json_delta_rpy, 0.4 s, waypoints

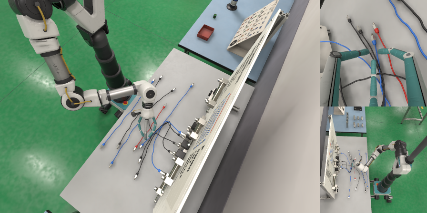R 522 -249 48, 32 -54 -78, -41 66 -63, 27, tips 0 -20 199, 17 10 200, -17 10 200. Base. Camera 709 -396 1038, -22 33 -92, 81 59 2

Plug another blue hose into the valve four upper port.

{"arm": {"position": {"x": 12.7, "y": -22.8, "z": -33.3}, "rotation": {"roll": 5.1, "pitch": 2.7, "yaw": 2.1}, "index": {"index_x": -0.2, "index_y": -0.2, "index_z": -0.1}, "middle": {"middle_x": 0.2, "middle_y": -0.2, "middle_z": 0.0}}, "base": {"forward": 0.0, "left": 0.1, "turn_left": 0.0}}
